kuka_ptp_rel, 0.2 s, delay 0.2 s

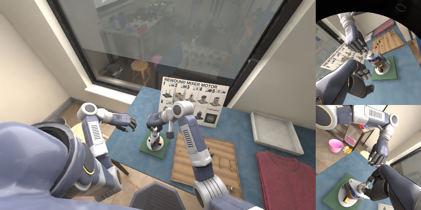R joints -35 30 -2 83 32 -90 -51, 380 145 186, 1 0 -100, -9 100 0, 1, tips 15 35 125, 16 59 125, 6 44 74, -10 41 66, -22 39 60. L joints 48 8 -2 99 52 -114 -89, 350 286 154, 10 -18 -98, -46 87 -21, 19, tips 15 -30 125, 21 -64 125, 4 -65 126, -12 -65 122, -28 -67 109. Torso joints 708. Base. Camera 105 28 764, 60 22 -77, 34 -94 0

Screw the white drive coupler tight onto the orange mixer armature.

R: PTP_REL {A1 0.07, A2 -0.17, A3 0.00, A4 -0.28, A5 0.02, A6 0.36, A7 -0.29}
R: GRIP(1.5)
